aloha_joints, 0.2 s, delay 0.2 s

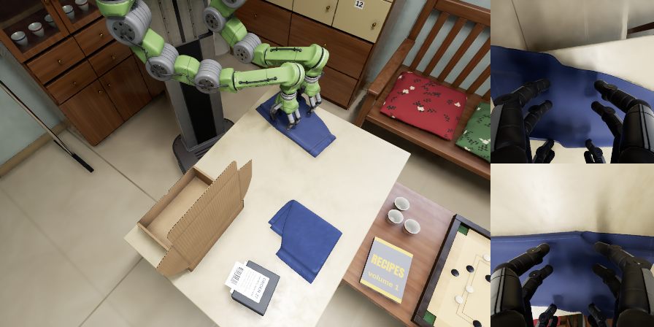R joints -53 23 37 44 132 131 -8, 404 229 44, 0 0 -100, -97 -23 0, 62, tips 18 -39 147, 18 39 147, -18 38 147, -18 -39 147. L joints 28 -36 75 71 58 -144 -137, 376 355 44, 0 -1 -100, 97 23 0, 62, tips 18 39 147, 18 -39 147, -18 -39 147, -18 38 147. Torso joints 659. Base. Camera 1013 -285 995, -46 24 -86, 49 87 -2
[0.495, -0.621, 1.312, 1.244, 1.009, -2.520, -2.397, 0.49, 0.018, 0.039, 0.147, 0.018, -0.039, 0.147, -0.018, -0.039, 0.147, -0.018, 0.038, 0.147, -0.921, 0.404, 0.639, 0.773, 2.307, 2.289, -0.148, 0.49, 0.018, -0.039, 0.147, 0.018, 0.039, 0.147, -0.018, 0.038, 0.147, -0.018, -0.039, 0.147, 0.659, 0.000, 0.000, 0.000]

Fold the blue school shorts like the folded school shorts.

[0.490, -0.610, 1.258, 1.268, 0.968, -2.477, -2.430, 0.49, 0.018, 0.039, 0.147, 0.018, -0.039, 0.147, -0.018, -0.039, 0.147, -0.018, 0.038, 0.147, -0.922, 0.406, 0.603, 0.784, 2.336, 2.244, -0.116, 0.50, 0.018, -0.039, 0.147, 0.018, 0.039, 0.147, -0.018, 0.038, 0.147, -0.018, -0.039, 0.147, 0.659, 0.000, 0.000, 0.000]
